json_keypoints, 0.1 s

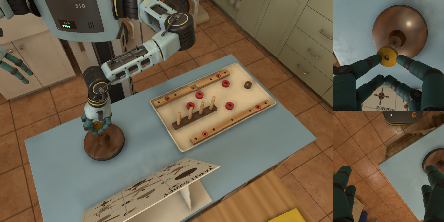R 411 -158 1106, 0 0 -100, 0 100 0, 112, tips 19 -66 131, 19 66 131, -19 66 131, -19 -66 131. L 505 133 952, 18 -17 -97, -41 88 -23, 22, tips 19 20 130, 19 -19 131, -19 -14 128, -19 1 127. Base. Camera 903 401 1689, -55 -3 -83, -6 100 1
{"right": {"points": [411.3, -157.5, 1226.2, 411.0, -223.4, 1106.2, 411.0, -91.7, 1106.2], "thumb": [18.6, -65.9, 131.2], "index": [18.6, 65.7, 131.2], "middle": [-18.6, 65.7, 131.2], "ring": [-18.6, -65.7, 131.2]}, "left": {"points": [483.4, 153.4, 1068.7, 496.4, 151.2, 947.5, 513.6, 114.0, 957.4], "thumb": [18.6, 19.6, 130.2], "index": [18.6, -18.7, 130.6], "middle": [-18.6, -14.2, 128.3], "ring": [-18.6, 0.6, 127.2]}, "base": [0.0, 0.0, 0.000]}

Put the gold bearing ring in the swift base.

{"right": {"points": [411.2, -157.4, 1226.2, 411.1, -223.3, 1106.2, 411.1, -91.6, 1106.2]}, "left": {"points": [483.5, 153.4, 1067.1, 499.4, 144.8, 947.6, 510.7, 120.4, 954.1], "thumb": [18.7, 14.4, 128.8], "index": [18.6, -6.9, 126.6], "middle": [-18.6, -13.6, 128.1], "ring": [-18.6, -0.2, 126.9]}, "base": [0.0, -0.2, -0.001]}
